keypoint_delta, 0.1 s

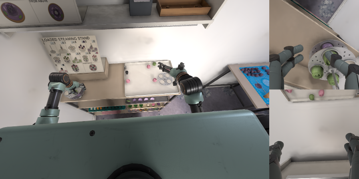R 237 459 404, -7 42 90, -100 0 -7, 126, tips 0 -75 146, 12 74 147, -12 74 147. L -456 674 317, -9 99 13, -83 0 -56, 45, tips 0 32 145, 12 -30 146, -12 -31 147. Base. Camera 1658, 0 90 44, 100 0 0

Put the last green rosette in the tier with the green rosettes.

R500500501500501499500501499t500500500i500500500m500500500 L500500500496500498504500503t500499500i500500500m500500500 B501499497
